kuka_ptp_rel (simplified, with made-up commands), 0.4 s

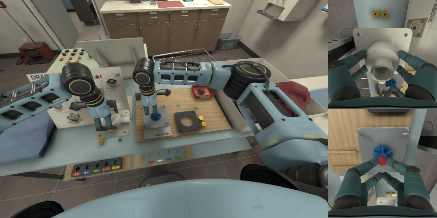R joints 87 16 -89 94 87 -90 -102, 436 5 142, 0 -1 -100, -100 0 0, 13, tips 19 -14 131, 19 15 131, -19 6 130, -19 -6 130. L joints 80 55 -77 124 87 -97 -112, 390 178 171, 0 0 -100, 100 0 0, 60, tips 19 38 124, 19 -38 125, -19 -38 124, -19 38 124. Torso joints 713. Base. Head -9 54. Camera 126 -9 583, 57 -9 -82, -15 -99 0

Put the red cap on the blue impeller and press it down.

R: PTP_REL {A1 -0.21, A2 -0.09, A3 -0.12, A4 -0.07, A5 -0.22, A6 0.16, A7 0.03}
R: GRIP(0.0)
L: GRIP(44.4)
